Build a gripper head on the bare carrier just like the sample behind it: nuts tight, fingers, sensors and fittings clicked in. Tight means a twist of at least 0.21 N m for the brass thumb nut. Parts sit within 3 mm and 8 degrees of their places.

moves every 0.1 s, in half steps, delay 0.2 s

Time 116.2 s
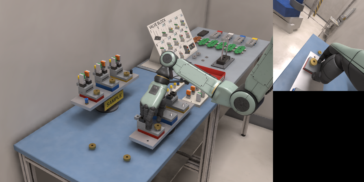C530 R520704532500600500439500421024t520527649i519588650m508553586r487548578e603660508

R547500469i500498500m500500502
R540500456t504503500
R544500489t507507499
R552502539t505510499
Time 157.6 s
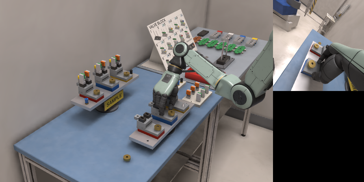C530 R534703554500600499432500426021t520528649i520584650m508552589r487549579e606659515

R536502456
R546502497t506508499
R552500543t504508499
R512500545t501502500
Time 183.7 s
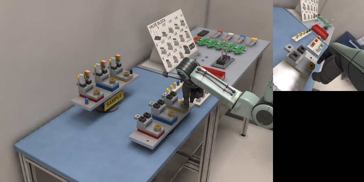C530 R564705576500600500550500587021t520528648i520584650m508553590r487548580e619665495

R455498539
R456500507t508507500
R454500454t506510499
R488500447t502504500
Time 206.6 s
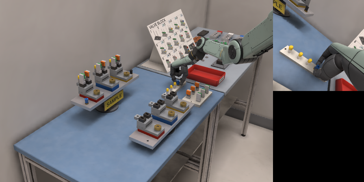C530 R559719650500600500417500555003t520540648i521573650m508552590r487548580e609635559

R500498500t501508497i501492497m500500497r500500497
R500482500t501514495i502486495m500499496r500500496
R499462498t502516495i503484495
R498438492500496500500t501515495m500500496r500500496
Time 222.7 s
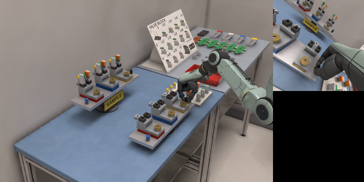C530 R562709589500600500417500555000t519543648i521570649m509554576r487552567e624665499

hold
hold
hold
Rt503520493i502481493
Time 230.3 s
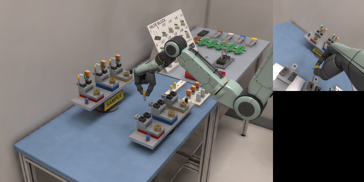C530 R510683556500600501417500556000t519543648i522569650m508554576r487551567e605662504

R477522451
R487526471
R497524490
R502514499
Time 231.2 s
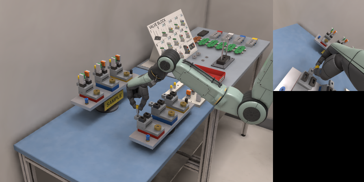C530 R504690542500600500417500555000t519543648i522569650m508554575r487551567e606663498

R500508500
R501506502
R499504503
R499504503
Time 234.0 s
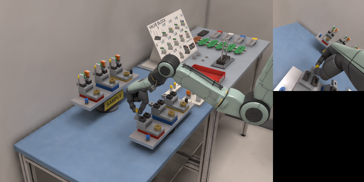C530 R504695542499600500417499555000t519544648i522568649m508554575r487552567e607663497

Rt505533485i506468484
R496504502500500500500
R497502499499500498500
hold
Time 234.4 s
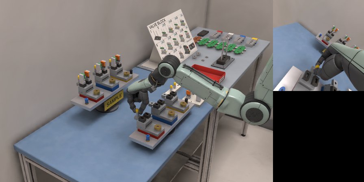C530 R504695542499600500417499555000t519543648i522568649m508554575r487552567e607663497

hold
hold
hold
Rt505531487i505471486
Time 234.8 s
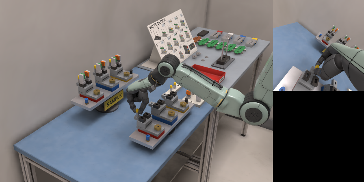C530 R504695542499600500417499556000t519543648i522567649m508554575r487552567e607663497

R499504498t502514495i502487495
R499502498t501500500i499500500
Rt500499500i500501500
R499500498i500501500
R500496500t501500500
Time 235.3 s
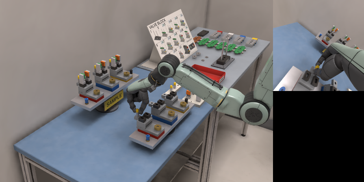C530 R504695542499600500417499556001t518541648i522568649m508554575r487552567e607663497

R500482500t501499500i500501500
R500466504t501494500i499505500m500500502r500499502
R513468529t501491500i498510500r500498506
R529480559t501493500m500498508r500497508
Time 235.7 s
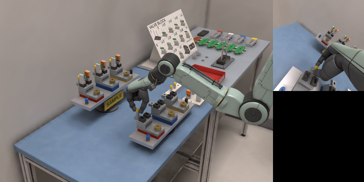C530 R504692542499600500417500555004t519539648i522570650m508554575r487552567e607663498

R543496586499500498500t500497500i499505500m500496508r500498508
R550506605m500499508r500499506
R554514612m500500506r500500504
R555516611m500502504
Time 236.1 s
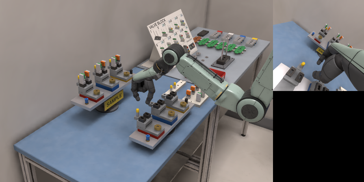C530 R511689557500600500417500555014t519532648i520580650m508551583r487549576e606663501

R555518611m500500503
R554518612m500501502r500500501
R554522612
R554524612
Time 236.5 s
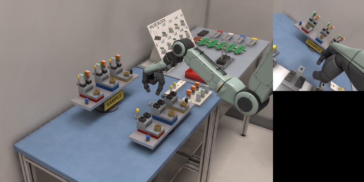C530 R523693582500600499417500555014t519533648i520580650m508552588r487549579e607661509

R555524609
R555526609
R554530607
R550532605
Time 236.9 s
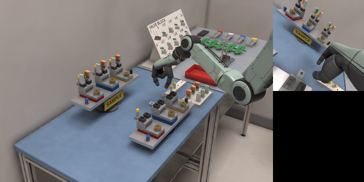C530 R535698606500600499417501555015t519533648i520580650m508553589r487549580e607658521

R544534594
R539538579
R525544552
R512548528
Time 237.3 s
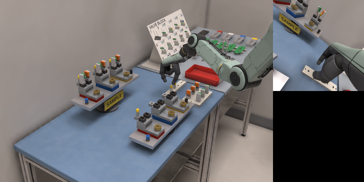C530 R545705628500600499417501555015t519533648i520580650m508553589r487549580e607652536

R505542509
R500532500
hold
R499504498
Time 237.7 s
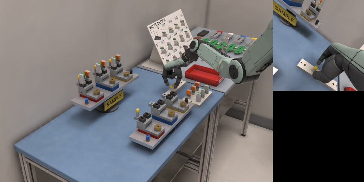C530 R548715634500600499417501555015t519533648i520580650m508553589r487549580e607648542

hold
R499502498
hold
R497500499t500504500i500497500
R497498499
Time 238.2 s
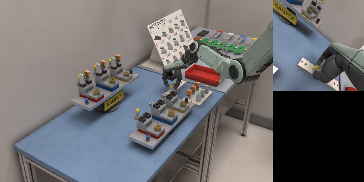C530 R548716634500600500417500555015t519533648i520580650m508553589r487549580e607648542

Ri500497500
Rt500503500i500497500
R502502499t500503500i500497500
R500504500i500496500
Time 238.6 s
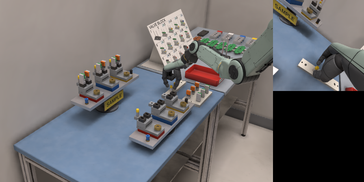C530 R548716634500600500417500556010t519536648i521577650m508553589r487549580e607648542

R500504500t500503500i500496500
Rt500503500i500496500
Ri500496500
R499496498t500503500i500496500
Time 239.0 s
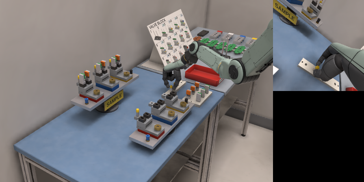C530 R548717634500600500417500555005t519539648i521573650m508553589r487549580e607648542

R499480498t500499500i500499500
R499462498t501506498i501495498m500500499r500500499
R496440488t501512496i502488496m500499496r500500496
R489424474t502517494i503484494
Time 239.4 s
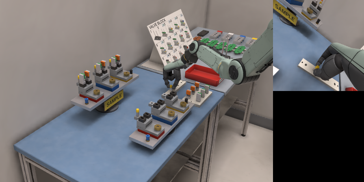C530 R548715634500600500417500556002t519541649i521570650m508553589r487549580e607648542

R478422448m500500496r500500496
R469430424m500500496r500500497
R460442406m500500496r500500497
R454450393m500500496r500500497
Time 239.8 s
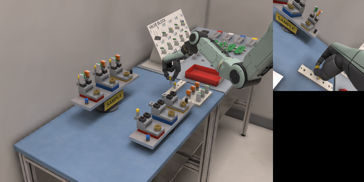C530 R545700628500600501417500556000t520543648i522569650m508552586r487549576e608651536

R452460385m500500496r500501497
R451468384
R451476384m500500496r500501497
R451484384
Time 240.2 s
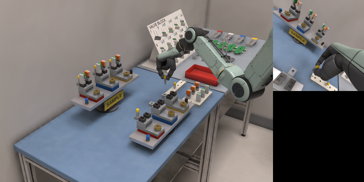C530 R536689605500600501417499556000t520543647i522569650m508553581r487549572e607658523

R454490391m500501497r500501497
R458494402
R466502418
R473508435
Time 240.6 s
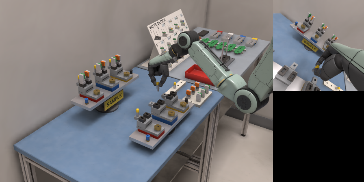C530 R526685580500600501417500556000t520543647i522569650m508553577r487550569e608661510

R483516459
R493522481
R498516496
R500506500
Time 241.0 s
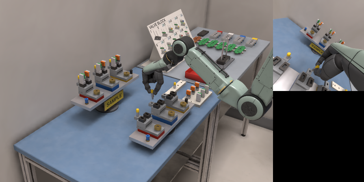C530 R520686566500600500417500556000t520543647i522569650m508553576r487551568e609663504

hold
hold
hold
R500502500
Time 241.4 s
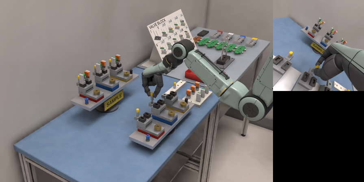C530 R519688565500600500417500555000t520543647i522569650m508553576r487551568e610663503

R500506500
R498508501
hold
R499504503
R499504503
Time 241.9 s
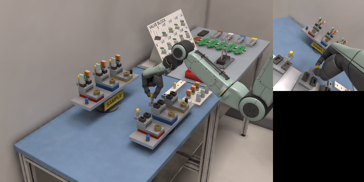C530 R519689566500600500417500555000t520543647i522569650m508553576r487551568e610663503

R499506503
R500506500
R502508499
R502510499
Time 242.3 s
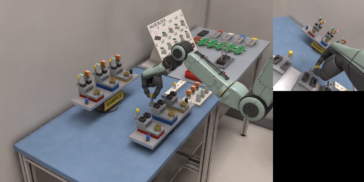C530 R519690566500600500417500555000t520543647i522569650m508553576r487551568e610663503

R500510500
R500506500
hold
R500502500
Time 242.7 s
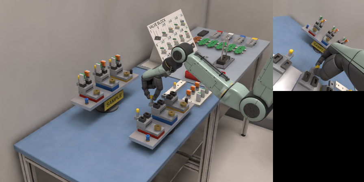C530 R519692566500600500417500555000t520543647i522569650m508553576r487551568e611663503

hold
Rt503515495m500501500r500501500
Rt503517495i502483494
Rt505527489i505473487m500500501
R499502498t505532486i506469484
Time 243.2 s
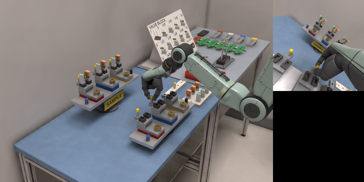C530 R519693566500600500417500555000t520543647i522569650m508554576r487551568e611663503

R500504500t505533486i507468484
R500504500m500500499
R500506500
R500508500
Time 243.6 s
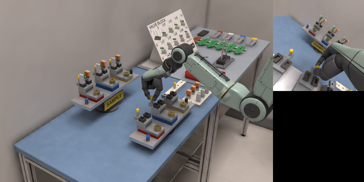C530 R519693566500600500417500555000t520543648i522568649m509554577r487552568e611663503

R500510500
R499512498500500500500
R499514498
R500516500
